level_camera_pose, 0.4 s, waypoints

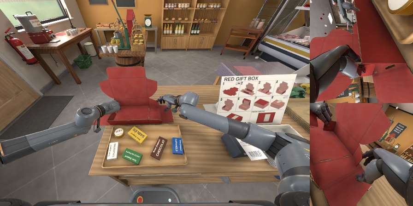R 58 520 466, -26 96 11, -55 -24 80, 54, tips 17 26 124, 29 106 123, 6 87 124, -15 79 121. L -255 507 457, -20 65 73, -92 14 -38, 0, tips 16 -38 123, 24 -48 124, 6 -45 63, -14 -43 56. Base. Head 0 46. Camera 1380, 0 72 70, 100 0 0
R514630366474596511445476580054t500500500i500500500m500500500r500500500 L436627364480565573408514462000t500500500i500500500m500500500r500500500 B500500500 E500500

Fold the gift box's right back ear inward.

R513630364476596513446476580054i499499501 L436628365482565574408515464000t510468484i498524486m500500501r500500501
